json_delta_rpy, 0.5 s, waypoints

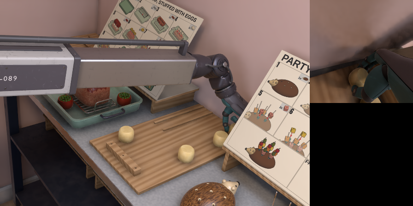R 918 -121 40, -4 -3 -100, 66 -75 0, 39, tips 15 19 122, 23 74 123, 6 73 122, -8 28 66, -17 30 58. Base. Camera 82 -802 731, 51 69 -52, 84 -53 12

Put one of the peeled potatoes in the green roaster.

{"arm": {"position": {"x": 0.0, "y": -0.5, "z": 17.2}, "grip": 0.26, "thumb": {"thumb_x": 1.5, "thumb_y": 10.7, "thumb_z": -1.9}, "index": {"index_x": -0.1, "index_y": -7.0, "index_z": -0.9}, "middle": {"middle_x": -0.6, "middle_y": -5.3, "middle_z": -0.4}, "ring": {"ring_x": 0.0, "ring_y": 1.2, "ring_z": -3.6}, "little": {"little_x": 0.0, "little_y": 1.0, "little_z": -1.0}}, "base": {"forward": 0.0, "left": -0.2, "turn_left": 0.0}}
